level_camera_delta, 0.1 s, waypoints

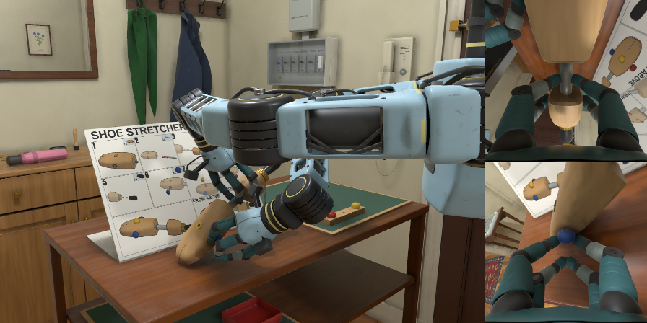R -47 344 784, -73 58 36, 67 50 55, 17, tips 19 -16 130, 19 17 130, -19 6 130, -19 -5 130. L -6 263 908, 43 87 26, -61 7 79, 11, tips 19 13 130, 19 -14 131, -19 -32 131, -19 31 131. Base. Camera 387, 0 21 98, 100 0 0

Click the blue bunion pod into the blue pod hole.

R522490488500499500503t500498500i500502500m500502500r500498500 L500498499501501498489t500482492i500528485m499532489r500467488 B500500500
